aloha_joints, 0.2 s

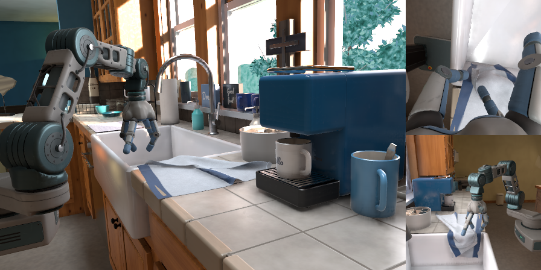R joints 57 -102 27 80 0 73 80, 460 166 59, 0 0 -100, 81 -59 0, 34, tips 0 -27 157, 123 0 138, 0 26 157, -124 0 138. Torso joints 560. Camera 174 -940 285, 42 89 -17, 90 -43 -5
[0.992, -1.772, 0.463, 1.404, 0.005, 1.272, 1.403, 0.21, 0.000, -0.027, 0.157, 0.123, 0.000, 0.138, 0.000, 0.026, 0.157, -0.124, 0.000, 0.138, 0.560]

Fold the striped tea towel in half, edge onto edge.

[0.999, -1.777, 0.473, 1.415, 0.005, 1.252, 1.403, 0.21, 0.000, -0.026, 0.157, 0.123, 0.000, 0.138, 0.000, 0.026, 0.157, -0.124, 0.000, 0.138, 0.588]
